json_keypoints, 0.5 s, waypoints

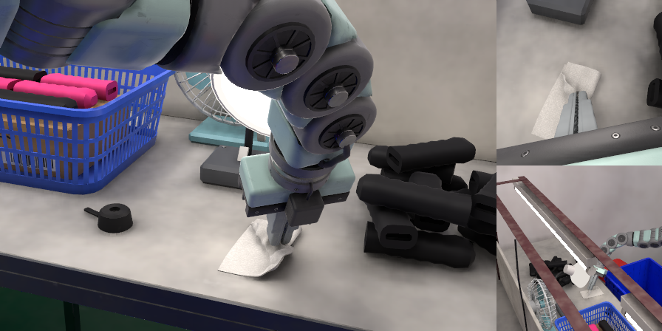R 610 -320 29, 51 17 -84, 47 -87 11, 2. Camera 48 -402 355, 90 20 -39, 25 -97 6
{"arm": {"points": [549.0, -339.8, 130.6, 604.9, -309.9, 28.1, 615.4, -329.4, 30.6]}}

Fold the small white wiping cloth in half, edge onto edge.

{"arm": {"points": [563.5, -352.0, 124.1, 609.0, -304.2, 21.8, 628.4, -339.6, 21.9]}}
